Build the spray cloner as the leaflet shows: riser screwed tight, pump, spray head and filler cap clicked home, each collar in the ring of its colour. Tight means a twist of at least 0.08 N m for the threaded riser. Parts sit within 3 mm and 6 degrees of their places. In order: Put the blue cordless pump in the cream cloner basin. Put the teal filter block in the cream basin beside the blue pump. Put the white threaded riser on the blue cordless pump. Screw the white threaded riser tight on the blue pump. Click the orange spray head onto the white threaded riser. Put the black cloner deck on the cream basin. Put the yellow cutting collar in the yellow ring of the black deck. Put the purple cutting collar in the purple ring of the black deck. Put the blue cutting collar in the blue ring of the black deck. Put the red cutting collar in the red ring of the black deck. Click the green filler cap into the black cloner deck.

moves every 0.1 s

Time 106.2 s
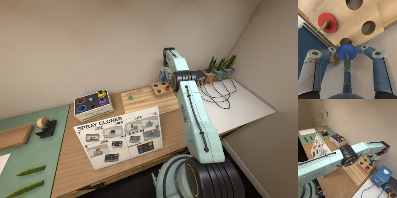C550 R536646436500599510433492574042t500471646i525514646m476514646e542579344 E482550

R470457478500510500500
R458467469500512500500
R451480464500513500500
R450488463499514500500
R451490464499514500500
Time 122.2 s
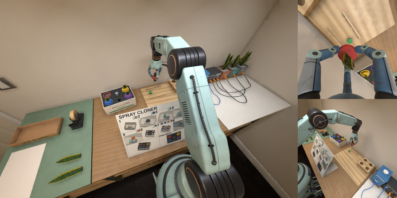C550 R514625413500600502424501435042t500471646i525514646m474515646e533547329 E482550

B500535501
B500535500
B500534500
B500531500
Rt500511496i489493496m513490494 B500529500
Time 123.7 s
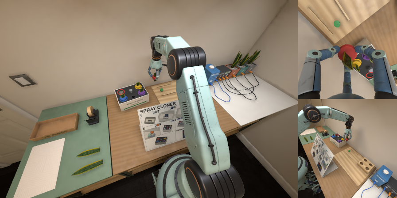C550 R514625413500600502424501435042t500471646i525514646m474514646e532547328 E482550

R478500493
R461499487i490493496
R448499483501499500500
R441499481501499501500
R438499480
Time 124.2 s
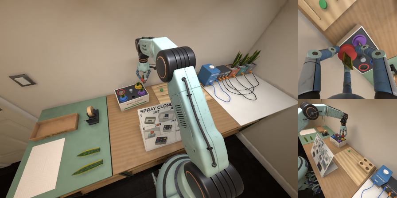C550 R489625404499600503425501434042t500471646i525514646m474514646e522546324 E482550

R438499480501499501500
R439501482
R438505485500499501500
R438510489500499501500
R442516492501499501500
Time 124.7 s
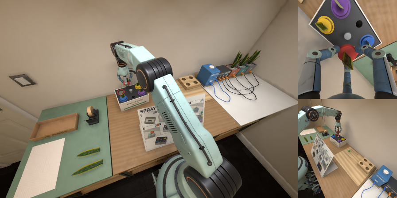C550 R455628396499600504426502433042t500471646i525514646m474514646e505555322 E482550

R447522494
R465525497
R485524501
R497514502t499512496i490493496m514489494
hold
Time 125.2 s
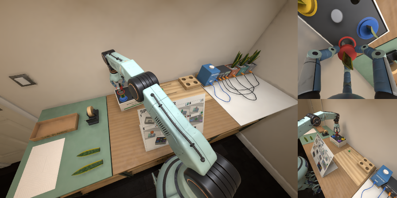C550 R443638395498600504426502433042t500471646i525514646m474514646e495570324 E482550

R500500500500500501500
hold
R500501501
R500506502500499500500
R500513502500498500500t499511496i491494497
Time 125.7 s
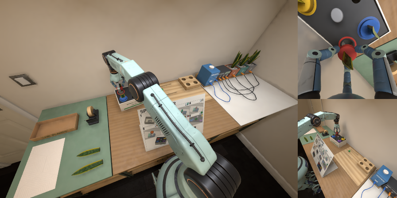C550 R442640396497600504427501432042t500471646i525514646m475514646e495571324 E482550

R500517502
R500517502
R499516502t499512496
R499513501
R500509500
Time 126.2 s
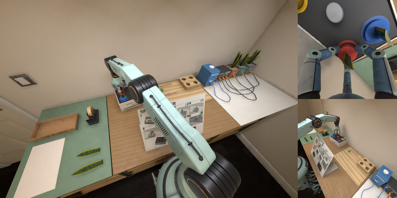C550 R442648396497600504427501431042t500471646i526514646m475514646e495575325 E482550

R500506500500500500500
R500506500
R500505501
Rt499511496m512490494
hold
Rt499512495
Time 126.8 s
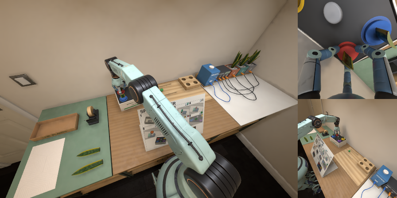C550 R442649396497600504427501431042t500471646i526514646m475514646e495575325 E482550

hold
Rt499509497i493496497m509492496
R500501501500500499500t500503499i497498499m503497499
Rt500499500i501500500m499500500
R499500501500500500500t500497500i503501500m498501500
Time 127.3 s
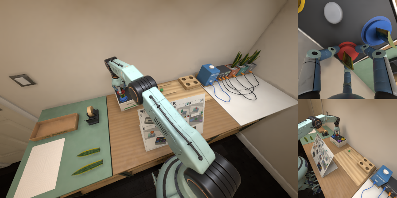C550 R442650396498600504427501431044t500470646i527514646m474515646e495577326 E482550

R499497501t500495500i504502500m496502500
R499488501t500489500i509506500m491505500
R500477500t500492500
R503462501i505504500
R511453503i501501500
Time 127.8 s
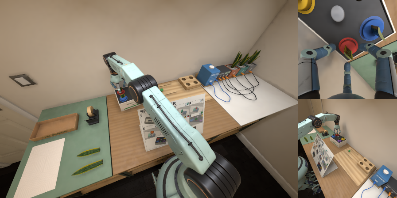C550 R443640397498600504427501431065t500460646i536520646m466520646e495575325 E482550

R531463508499499500500
R550482511499498500500
R559494514
R561498515499499499500
R560500515499498499500
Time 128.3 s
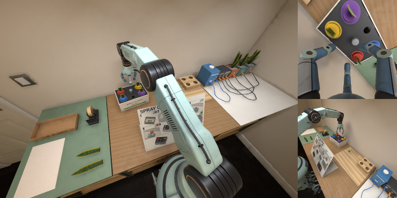C550 R468629403498600503429500430065t500459646i536520646m465520646e509557326 E482550

R562501516
R561504517500498499500
R561509518499498499500
R558516517499498499500
R556521516499498499500
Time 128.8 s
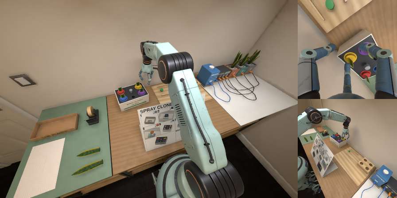C550 R501633412498600501432500427065t500459646i536520646m465520646e525553330 E482550

R550527513500498499500
R546534511500498499500
R543539510
R539538511500499500500
R531531509
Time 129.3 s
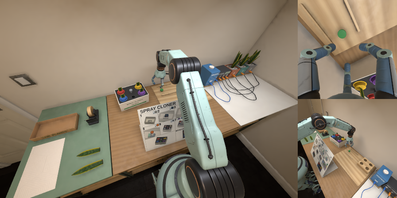C550 R526652419499600500434499425065t500459646i536520646m465520646e537561337 E482550

R522522506
R511511503
R503503501500500499500
hold
hold
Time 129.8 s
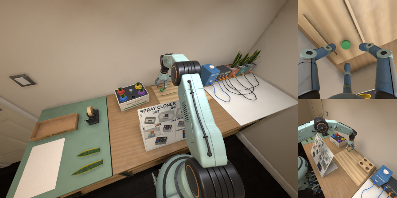C550 R532658420499600500434499425065t500459646i536520646m465520646e539565339 E482550

hold
hold
R501505501t500510500i491495500m509495500
R501512502t500503500i495498500m505497500
R501520503t500502500m503498500
R501525503t500504500i496498500m504498500
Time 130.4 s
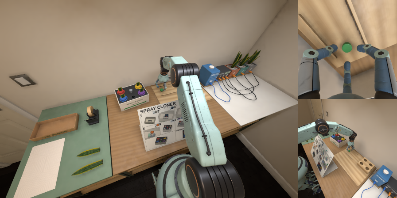C550 R532664421499600500434499425054t500464646i530518646m470517646e539569340 E482550

R501524501t500504500
R500516500t500504500
R500508499t500503500i495497499m505497499
Rt500510498i488493496m513493496
R500500500t500502499i497498499m504498499
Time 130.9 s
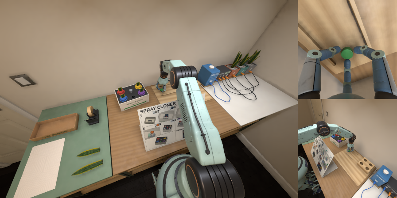C550 R532670421499600500434500425032t500474645i520512644m480512644e539573342 E482550

Rt500498501i504502502m496502502
hold
Rt500503501i498498501m502499501
Rt500511500i491495500m504497500
R501501500t500511500i491495500m505497500
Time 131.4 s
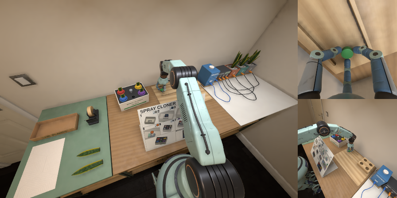C550 R532670421499600500434500425030t500478647i520511647m479512647e539573342 E482550

R501500500t500505500i496498500m504497500
Rt500501500m501500500
Rt500505498i494495497m507496497
Rt500510496i488492494m512493494
Rt500513494i484490491m516491492
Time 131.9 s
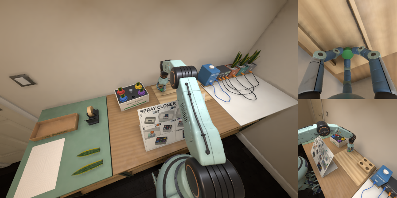C550 R533670421499600500434500425025t500480647i518510647m481511646e540573342 E482550

R500498501t500509496i489494494m510494495
R500487501i489494495
R499474500
R498457498501499500500
R495445495
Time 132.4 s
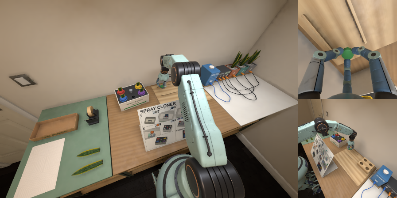C550 R532656421499600501435500424025t500480646i518511646m481511646e539566339 E482550

R487440490500499500500i489493494m511494495
R477442485499498500500
R465453477499498500500t500510495i487492493m512493494
R455464471499498500500t500511495i486491493m514492494
R450479469499498500500t500512495i485491492m514492493
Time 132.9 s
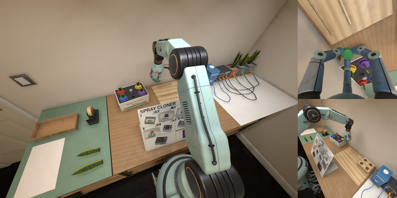C550 R515630410499600501437500422025t500481646i518510646m481511646e533547328 E482550

R446491468
R443498466499498500500t500510496i487492494m512493495
R443500466t500508496i489493494m510494495
R444504466500498501500i489493495
R445510466i490493495
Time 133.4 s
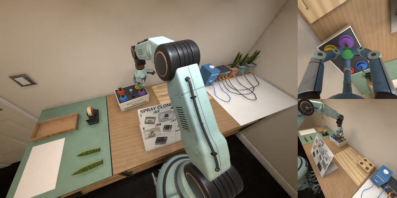C550 R484631391499600501440500420025t500480646i518510646m481511646e520539318 E482550

R451521471499499500500i489493495
R459531477499499500500t500508497m510495496
R477533487t500509497
R492527495500499501500
R499516499t500510496i487493494m512493495
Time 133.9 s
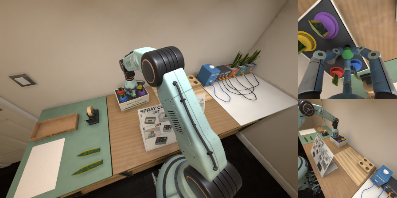C550 R470645383500600500441500419025t500480646i518510646m481511646e510543316 E482550

Rt500508496i489494495m509494496
hold
hold
R501501501t500512495i485491492m514492493
R501504501t500514494i482489490m517490491
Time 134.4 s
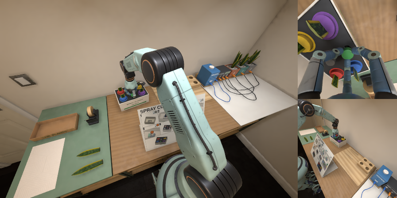C550 R470646383499600500441500419025t500480646i518510646m481511646e510543317 E482550

R501505502m518490491
R501506502i482489490
R501505501m517490491
R501504500
R501504501
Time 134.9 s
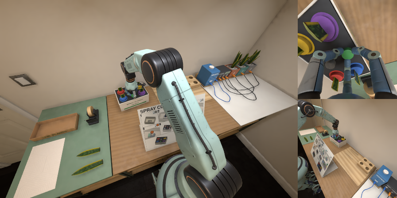C550 R470648383499600500441500419025t500481646i518510646m482511646e510545318 E482550

R500506501t500516492i480488488m519489489
R500505501t500514493i482490490m516490491
R500505500i481489490m517489491
R500506500t500516492i478487487m520488488
R499508500t500519490i475485484m523486485
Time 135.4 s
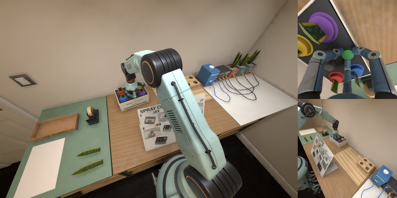C550 R470650384499600500441500419024t500481646i518510646m482511646e510545319 E482550

R500509501t500520490i473484483m525485484
R500510501t500521489i473484482
Rt500522489i472484482m527484483
R499501501t500522488i472483481m527484482
hold
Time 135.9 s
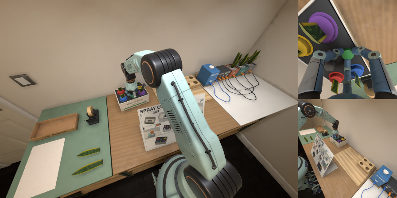C550 R470650383499600500441500419024t500482645i518510646m482511645e510545318 E482550

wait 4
R500501501t500514494i482489490m517490491
R500500501t500502499i496498499m503498499
Rt500498500i501501500m499501500
R500498501t500496500i503501500m497501500
R500490501t500492500i506503500m494503500
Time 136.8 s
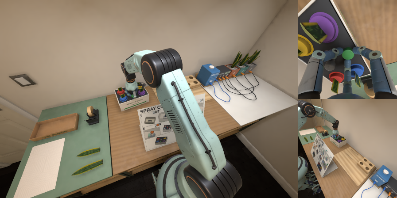C550 R470649383499600500441500419029t500479646i520512646m480512646e510545318 E482550

R500479500t500492500i507503500m493503500
R500465499i505503500m496502500
R501452499t500497500
R502443496t500499501m500500501
R505441491t500499501
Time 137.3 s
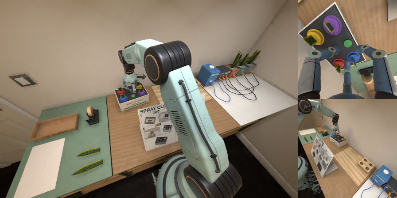C550 R471628383499600501441500419043t500470646i526515646m474515646e514537312 E482550

R512455481
R519472473
R517490475
R511502483
R505505492
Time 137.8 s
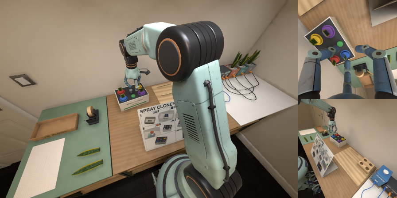C550 R478615372499600501441500419044t500470647i526515646m474515647e520525301 E482550

hold
hold
hold
hold
R500501499
hold
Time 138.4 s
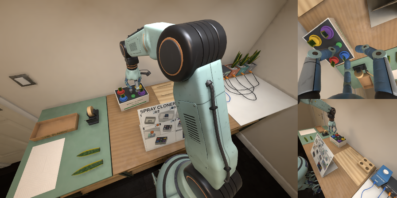C550 R479616371499600500441500419044t500470647i526515646m474515647e521525301 E482550

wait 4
R499500500
hold
R500500500
hold
hold
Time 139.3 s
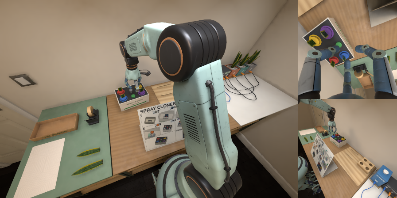C550 R478616371499600500441500419044t500470647i526515646m474515647e521525301 E482550

hold
hold
hold
hold
hold
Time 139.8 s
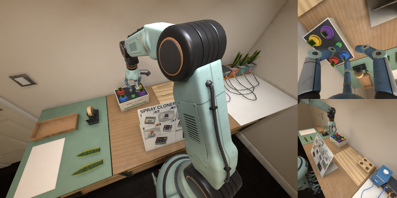C550 R478616371499600500441500419044t500470647i526515646m474515647e521525301 E482550

done
